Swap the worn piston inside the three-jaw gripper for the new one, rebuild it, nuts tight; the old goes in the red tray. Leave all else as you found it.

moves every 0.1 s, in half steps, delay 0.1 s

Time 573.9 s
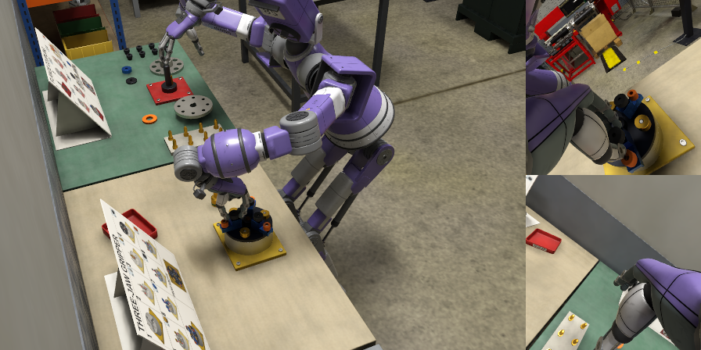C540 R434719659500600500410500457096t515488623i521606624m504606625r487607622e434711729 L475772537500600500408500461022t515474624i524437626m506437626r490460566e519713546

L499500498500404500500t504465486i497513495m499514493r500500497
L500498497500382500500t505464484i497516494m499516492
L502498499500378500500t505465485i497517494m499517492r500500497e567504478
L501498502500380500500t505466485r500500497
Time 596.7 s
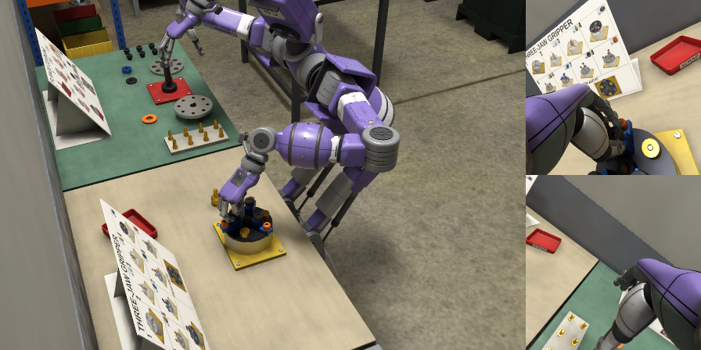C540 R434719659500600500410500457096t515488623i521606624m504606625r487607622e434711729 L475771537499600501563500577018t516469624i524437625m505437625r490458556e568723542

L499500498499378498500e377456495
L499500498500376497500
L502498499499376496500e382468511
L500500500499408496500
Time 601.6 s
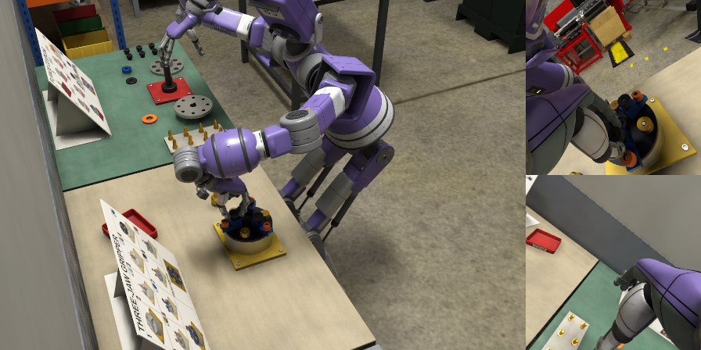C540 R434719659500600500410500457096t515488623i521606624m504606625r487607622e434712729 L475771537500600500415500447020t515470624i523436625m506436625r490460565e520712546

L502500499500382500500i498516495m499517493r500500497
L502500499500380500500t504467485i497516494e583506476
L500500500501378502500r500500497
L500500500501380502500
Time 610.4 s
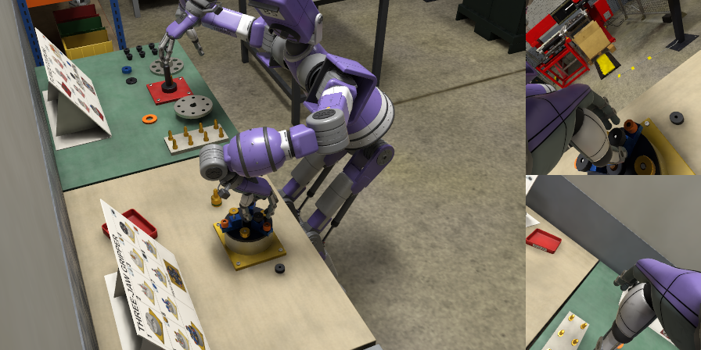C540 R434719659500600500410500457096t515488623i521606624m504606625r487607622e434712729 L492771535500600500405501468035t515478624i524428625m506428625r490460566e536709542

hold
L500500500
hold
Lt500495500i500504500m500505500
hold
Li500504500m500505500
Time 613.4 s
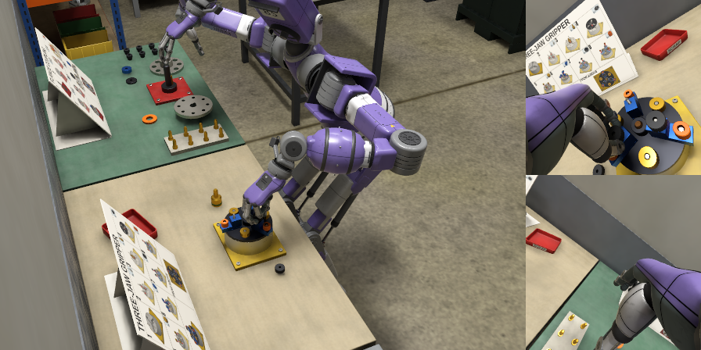C540 R434719659500600500410500457096t515488623i521606624m504606625r487607622e434712729 L492772535500600500577500564018t515469624i523436625m505437625r490458556e587731549

L499498498500378500500
L499498498499378498500e383452465
L499500498500378497500e375448474
L499498498500380497500
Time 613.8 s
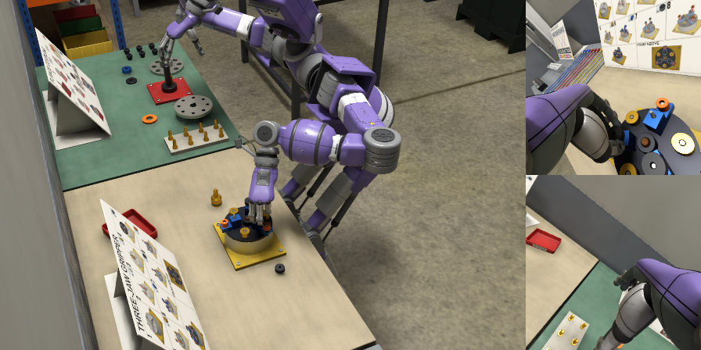C540 R434719659500600500410500457096t515488623i521606624m504606625r487607622e434712729 L491772535499600501503499600018t515469624i523436625m505438625r490458556e569724542

L502498499499408496500t504465483m500517492r499499500
L500498500499454496500
L502498499
hold
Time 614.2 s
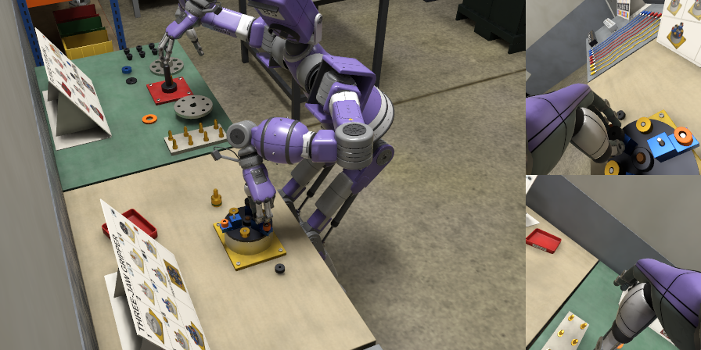C540 R433719659500600500410500457096t515488623i521606624m504606625r487607622e434712729 L491772535500600500453500588017t515469624i523436625m504438625r489457556e552718540

hold
L500500500500500500500
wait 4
L500500500t503465484i497519493
hold
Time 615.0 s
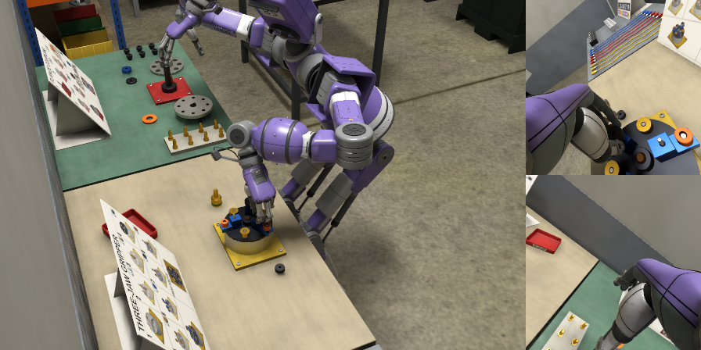C540 R434719659500600500410500457096t515488623i521606624m504606625r487607622e434712729 L491772535500600500453500588017t515469624i523436625m504438625r489457556e552718540

hold
hold
L500498500500504500500t502476491i499513496m501511495
L502496499500508500500t500494498i500503499m501503499
L502496499500518500500t500501500i500499500m500499500
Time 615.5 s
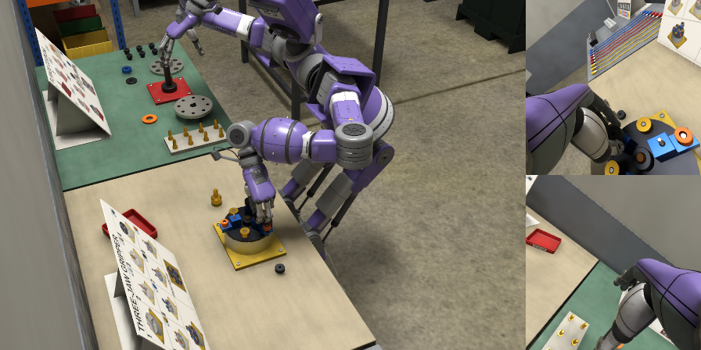C540 R434719659500600500410500457096t515488623i521606624m504606625r487607622e434712729 L491772535500600500453500588018t514469624i523436625m504438625r489457556e552718540

L500496500500532500500t500501500i499498500
L500494500500566500500t500501500i499498500m499498500
L500496500502600499500t500501500i500498500m500498500
L501498502500616500500t500505500i500495500m500495500r500501502
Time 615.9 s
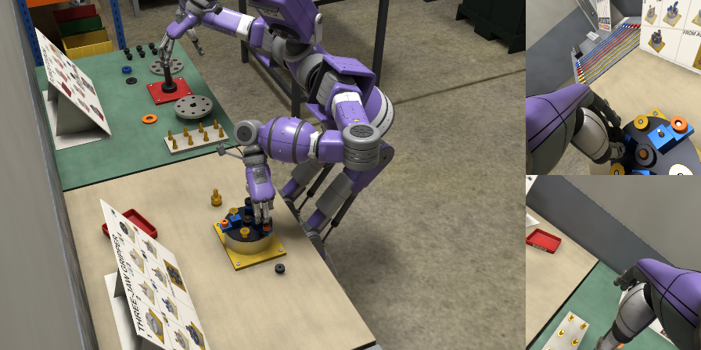C540 R434719659500600500410500457096t515488623i521606624m504606625r487607622e434712729 L491771535500600500478500598023t514472624i522433625m504435625r489457556e559720540

L501500502501620502500t500505500i501496500m502495500r501502506
L500502500501622502500t500503500i501499500m502497500r501503507
L500500500501620502500m502499500r500502506
L502498499500616503500r500501504
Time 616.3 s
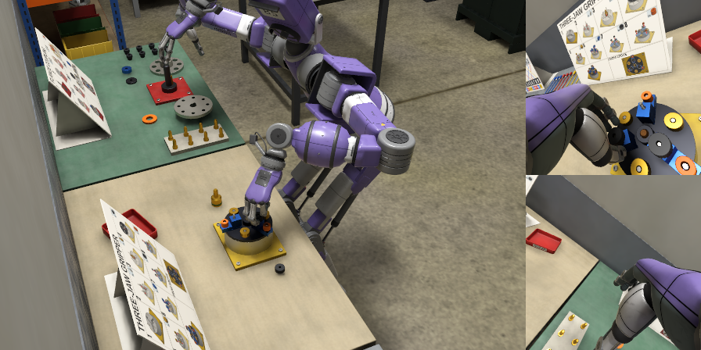C540 R434719659500600500410500457096t515488623i521606624m504606625r487607622e434712729 L491771535501600501558499581032t514477624i523429625m505430625r490459561e581728546

L502498499500610503500r500500503e530518519
L499500498501604502500
L499500498501606502500
L499500498501608502500
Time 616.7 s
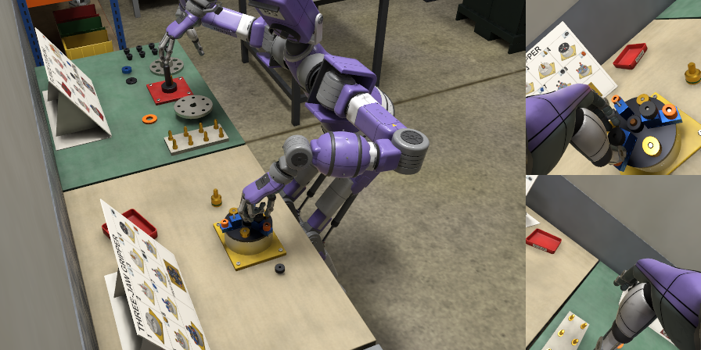C540 R434719659500600500410500457096t515488623i521606624m504606625r487607622e434712729 L492771535501600499599499516032t514477624i524431625m506430625r490460566e588731550

L499500498501614502500
L499500498503618500500
L498500501502620499500
L498500501500624500500
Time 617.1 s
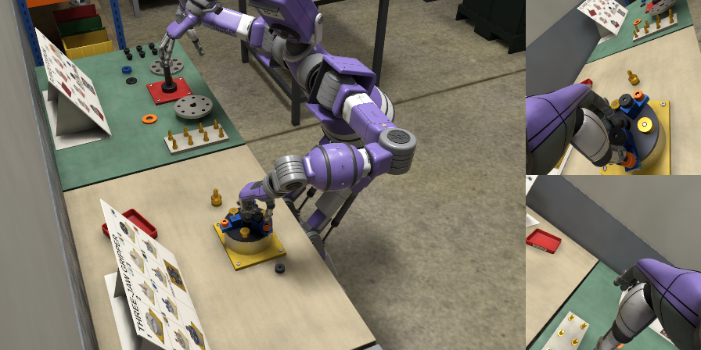C540 R434719659500600500410500457096t515488623i521606624m504606625r487607622e434712729 L492771535500600500581500441032t514477624i524431625m506430625r490460566e577727544

Re500502500 L498500501500622500500e389466478
L500500500500624497500
L500500500499620498500e395468496
L500502500499624498500
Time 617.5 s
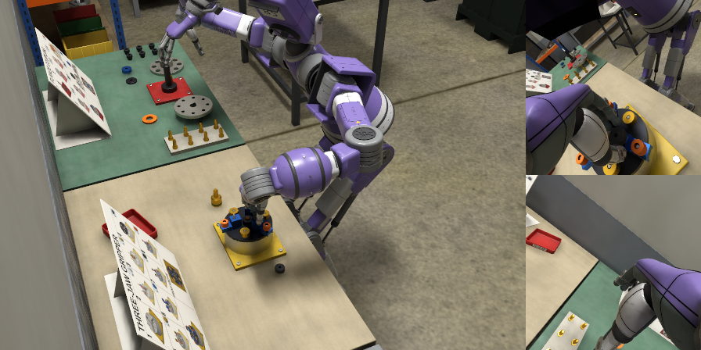C540 R434719659500600500410500457096t515488623i521606624m504606625r487607622e434712729 L491771535499600500508500400032t514477624i524431625m506430625r490460566e555720540

L502500499498622497500
L500500500498620497500e439474510
L500504500498622497500e451458513
L502502499496600498500e473458511
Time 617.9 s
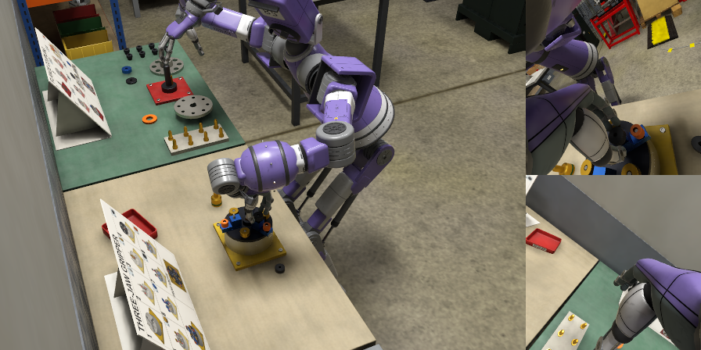C540 R434719659500600500410500457096t515488623i521606624m504606625r487607622e434712729 L491771535499600501429500429032t514477624i524431625m506430625r490460566e539716540

L502502499499558498500
hold
hold
L500500500
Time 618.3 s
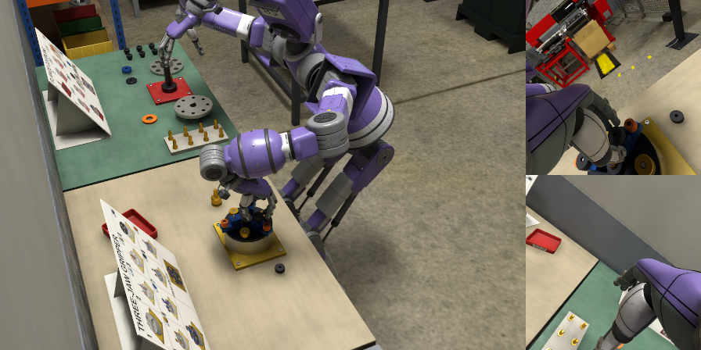C540 R434719659500600500410500457096t515488623i521606624m504606625r487607622e434712729 L491771535500600501405500469032t514477624i524431625m506430625r490460566e536711542

Lt501495500i500504500m500505500
L500500500498496501500
L500500500500494500500i500504500m500505500
L500500500500492500500t500496500i500504500m500505500
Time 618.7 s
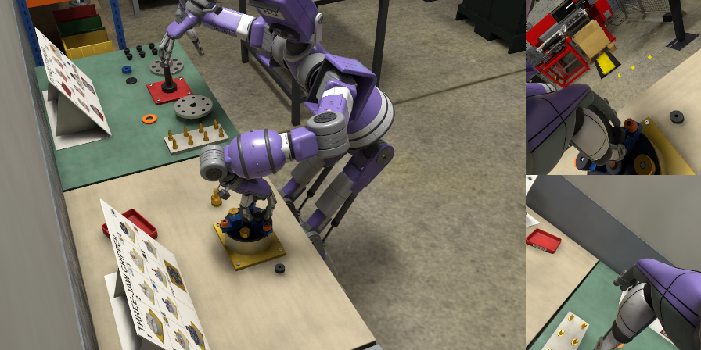C540 R434719659500600500410500457096t515488623i521606624m504606625r487607622e434712729 L491771535500600500405500468025t515473624i524433625m506434625r490460566e536711542

L500502500500490500500t500499500i500505500m500500499
L499502498500486500500t500496499i500502499m500503498
L499502498500464500500t502482494i499507497m500509496r500500498
L500500500500424500500t504470488i498513495m499515494r500500497
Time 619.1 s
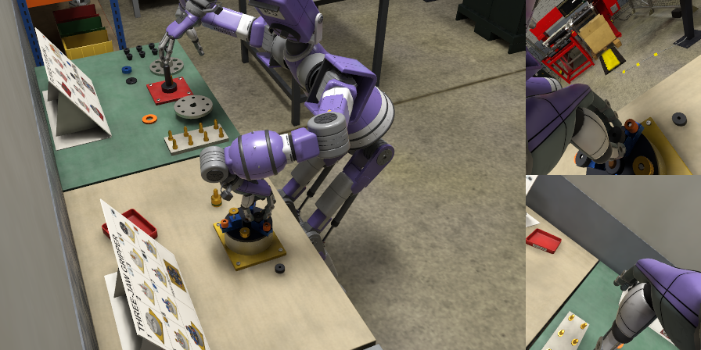C540 R434719659500600500410500457096t515488623i521606624m504606625r487607622e434712729 L491771535500600500408500461022t515473624i524436626m506435625r490460566e536712542

L502500499500394500500t505466485i497516494m499517492e533510494
L502500499500380500500i497517494m499518492r500500497
L502500499500378500500t505468486r500500497
L502500499500378500500
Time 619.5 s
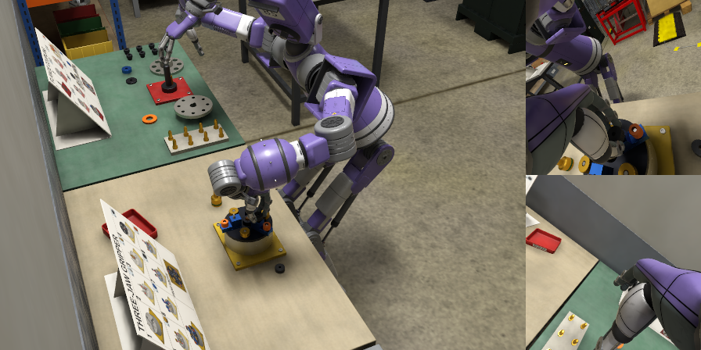C540 R434719659500600500410500457096t515488623i521606624m504606625r487607622e434712729 L491772535500600500451500413018t515469623i524436625m506436625r490460563e542714540

L500500500501378502500r500500497
L500500500501380502500
L500500500501378502500
L500500500498376501500m500516493r500499498
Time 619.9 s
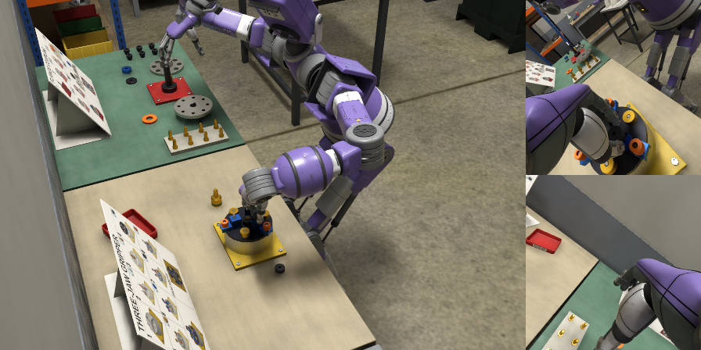C540 R434719659500600500410500457096t515488623i521606624m504606625r487607622e434712729 L491772535501600500535500406018t515470624i524436625m506437624r490460559e562720540

L501500502498378501500
L501500502500384503500
L500500500501388502500r500499499
L500500500501394502500
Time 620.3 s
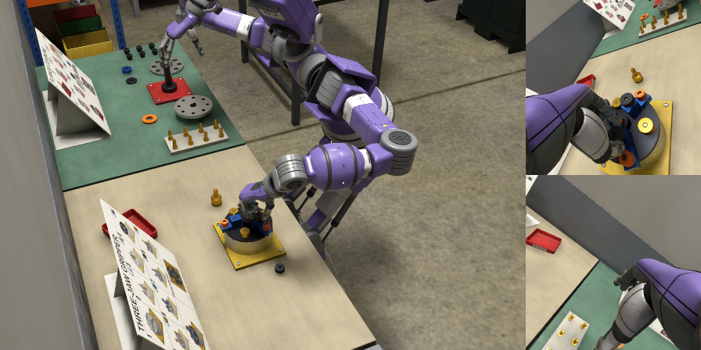C540 R434719659500600500410500457096t515488623i521606624m504606625r487607622e434712729 L491772535501600500594499465018t515470624i524437625m507437625r490459557e582730547

L498500501500396500500
L498500501500396500500r500499499
L498500501500394500500
L498500501500388500500
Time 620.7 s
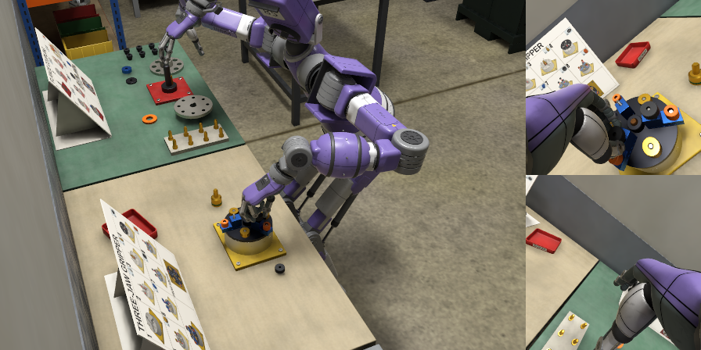C540 R434719659500600500410500457096t515488623i521606624m504606625r487607622e434712729 L492771535501600500593499537018t515470624i524437625m507437625r490458556e588731550

L499500498500384500500
L499500498500380500500
Re502500499 L498502501499378498500e382458460
L498502501498378497500
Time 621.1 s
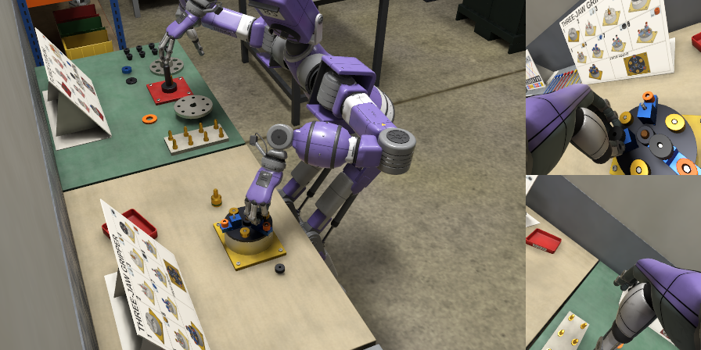C540 R434719659500600500410500457096t515488623i521606624m504606625r487607622e434712729 L491771535499600501537499593018t515470624i524437625m507437625r490457556e576726544

L499500498499378496500
L499500498499404496500e407472492
L499500498500446497500
hold
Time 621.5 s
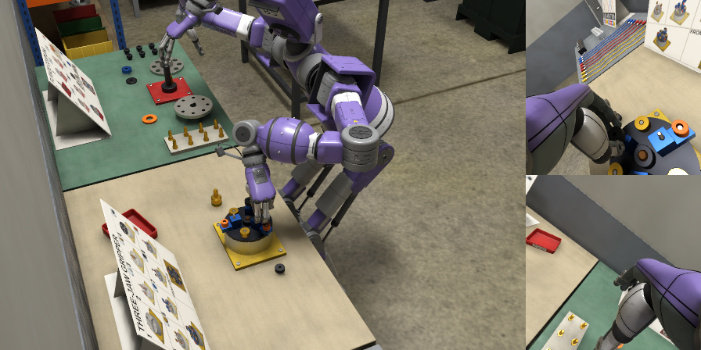C540 R434719659500600500410500457096t515488623i521606624m504606625r487607622e434712729 L491771535499600500459500591018t514470624i524437625m507437625r490457556e554720540

hold
hold
L500500500500504497500t503482495i499508498m499509497
L500498500500508497500t500501500i500501500m500501500
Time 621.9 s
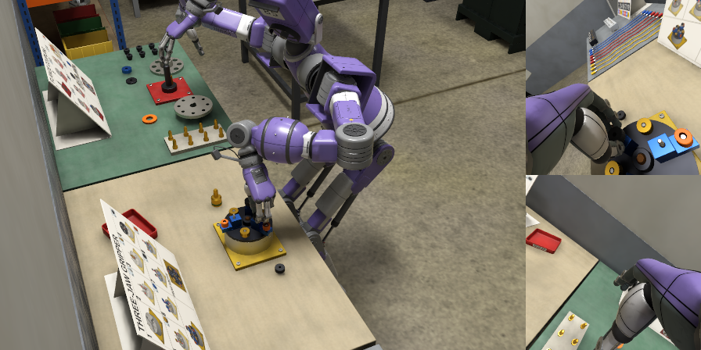C540 R434719659500600500410500457096t515488623i521606624m504606625r487607622e434712728 L491771535499600500453500588018t514470624i524437625m507437625r490457556e552719540

L499498498499518498500i500499500m500499500
L499498498500534500500t500501500i500499500m500498500
L500498500502568499500t500501500i500498500m500498500
L502498499502600499500t500502500i500497500m500498500
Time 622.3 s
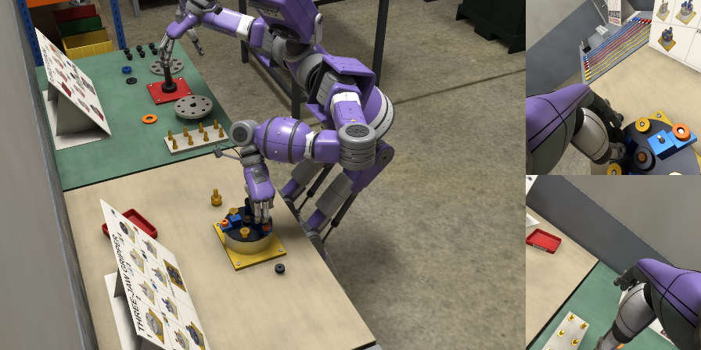C540 R434719659500600500410500457096t515488623i521606624m504606625r487607622e434712728 L491771535500600499465500594023t515473624i524435625m507435625r490457556e555719540

L503498500500618500500t500504500i500496500m500496500r500501504
L503498500501620502500r500503506
L503500500501618502500r500502508
L502502499501618502500i499499500e586538542
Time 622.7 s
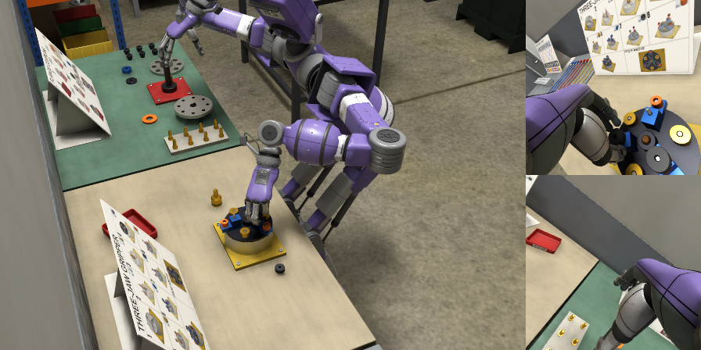C540 R434719659500600500410500457096t515488623i521606624m504606625r487607622e434712729 L491771535501600500539499592030t515476624i524432625m507431625r490459559e575726544

L500502500500612503500t500499500r500500504
L500500500500608503500
L502500499501606502500
L500498497503604500500m499500500r500500501
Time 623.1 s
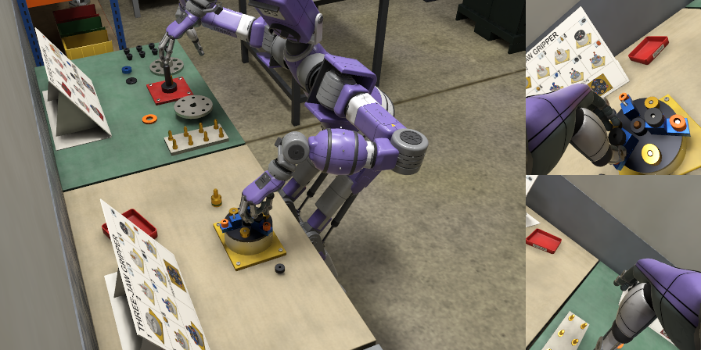C540 R434719659500600500410500457096t515488623i521606624m504606625r487607622e434712729 L491771535501600499594500535031t515476624i523431625m507430625r490460565e588731550

L499498498503610500500
L498500501501612502500
L498500501501618502500
L500500500500620500500
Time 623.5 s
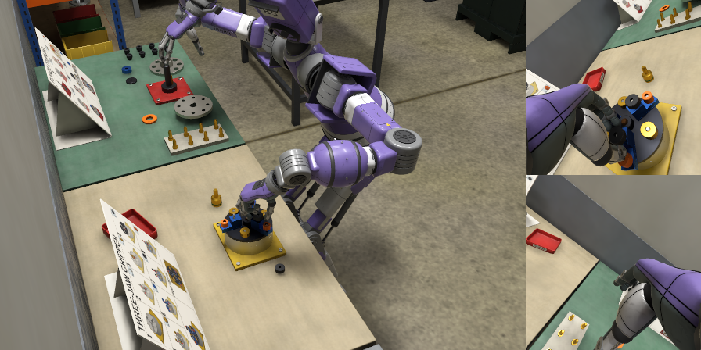C540 R434719659500600500410500457096t515488623i521606624m504606625r487607622e434712729 L492771535500600500592500460031t515476624i523431625m506430626r490460566e581728546

Re502500499 L500500500500622500500e393462470
L498500501502624499500
L499496498499622498500
L500500500499620498500e394474494
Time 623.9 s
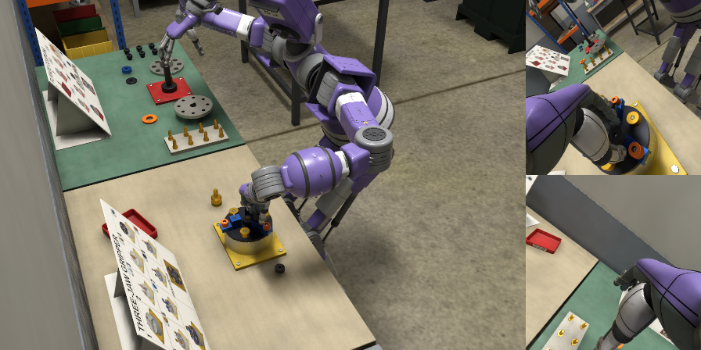C540 R434719659500600500410500457096t515488623i521606624m504606625r487607622e434712729 L491770535499600500529500404031t515476624i523431625m506430626r490460566e561721540

L500500500499622498500
L500500500498620497500
L498502501498622497500e433476509
L500506500498624497500e449460512
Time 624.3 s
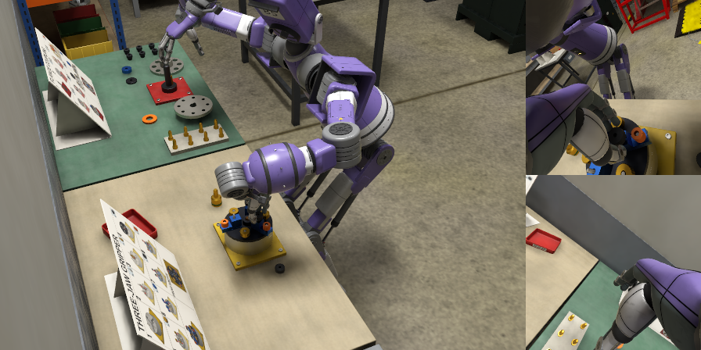C540 R434719659500600500410500457096t515488623i521606624m504606625r487607622e434712729 L491770535499600501448500415031t515476624i523431625m506430626r490460566e543718540

L500504500498606497500e469460512
L502502499499562498500
hold
hold
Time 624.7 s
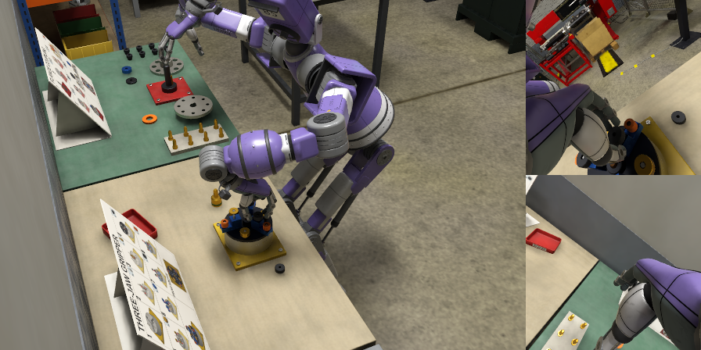C540 R434719659500600500410500457096t515488623i521606624m504606625r487607622e434712728 L491771535500600501405500467031t515476624i523431625m506430626r490460566e536711542

hold
L498500501499498498500t500496500i500504500m500505500
L498500501499496498500
L500500500500492500500t500496500i500504500m500505500
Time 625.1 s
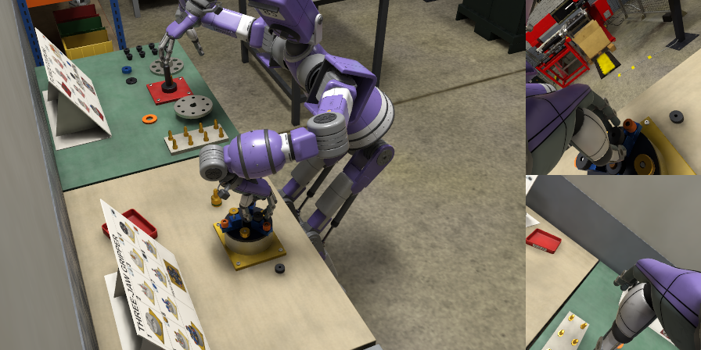C540 R434719659500600500410500457096t515488623i521606624m504606625r487607622e434712728 L491771535500600500405500468029t515475624i523431625m506431626r490460566e536711542

L502500499500490500500t500496500i500504500m500506500
L502500499498488501500t500496500i500499500m500501499
L500500500500478500500t501493498i500502499m500503498
L500502500500440500500t503480493i499509497m500509495r500500497e509502498
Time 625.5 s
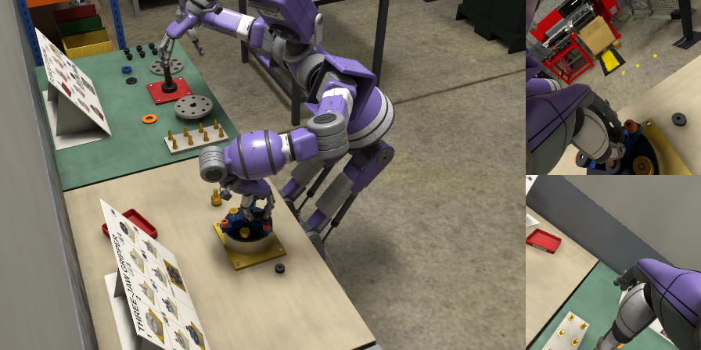C540 R434719659500600500410500457096t515488623i521606624m504606625r487607622e434712728 L491771535500600500408500462022t514472625i523435625m506436626r490460566e536712542

L502502499500402500500t504468487i498516495m500516493
L502500499500382500500t505467485i498517494m499517492r500500497
L502500499501378502500m499518492r500500497e567518491
L500500500501376502500t505467485
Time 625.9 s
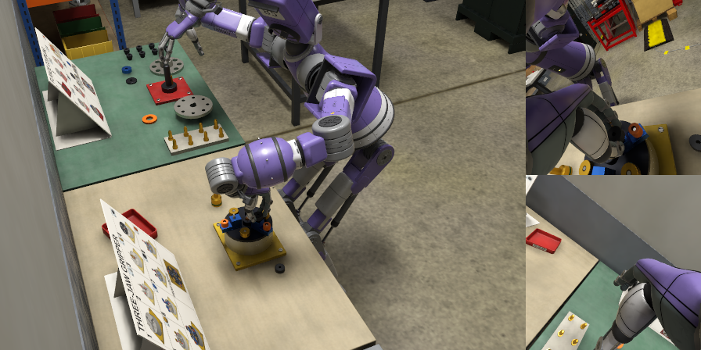C540 R434719659500600500410500457096t515488623i521606624m504606625r487607622e434712728 L491771535501600500443500418018t514470624i524436625m506436625r490460563e541714541

L500500500500378500500t505468486i496517494m500517493r500500497
L501500502500378500500r500499497
L501500502498378501500
L503500500500376503500t506467485r500499497
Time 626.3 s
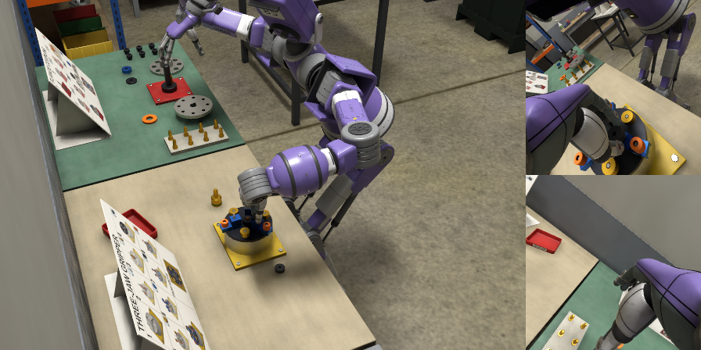C540 R434719659500600500410500457096t515488623i521606624m504606625r487607622e434712729 L491771535501600500526499404018t514469624i524436625m507437625r490459559e559719540

L500500500500376503500
L500500500501384502500
L500502500501386502500i498517494r500499499
L500502500498392501500
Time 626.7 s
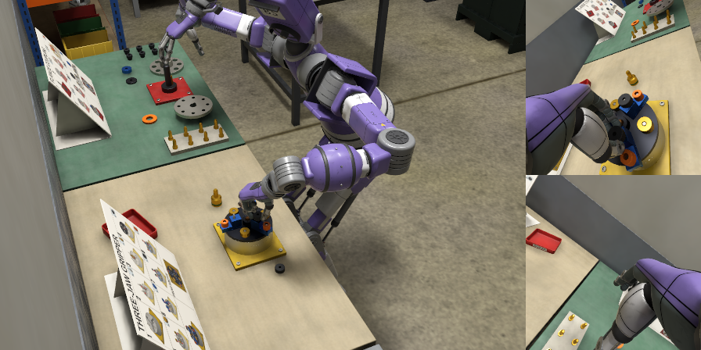C540 R434719659500600500410500457096t515488623i521606624m504606625r487607622e434712729 L491771535501600500590499457018t515470624i523436625m507437625r490458557e580728546

L500500503498396501500
L498500501500398500500
L498502501500394500500
L498502501500392500500
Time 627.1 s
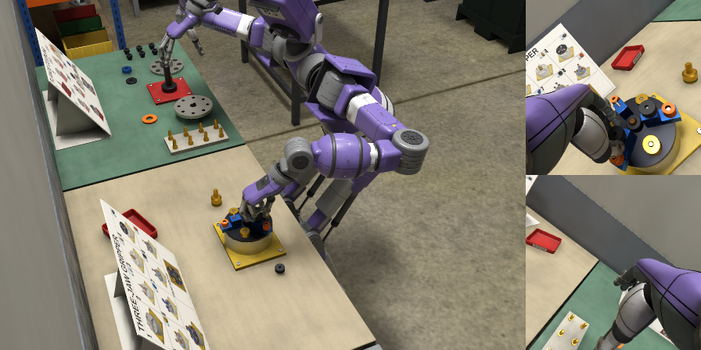C540 R434719659500600500410500457096t515488623i521606624m504606625r487607622e434712729 L492771535500600500595499530018t515469624i525436625m507437625r490458556e588731550

L498502501500388500500
L497502500499382498500
L497502500499380498500
Re501500502 L497500500499378498500e377458467
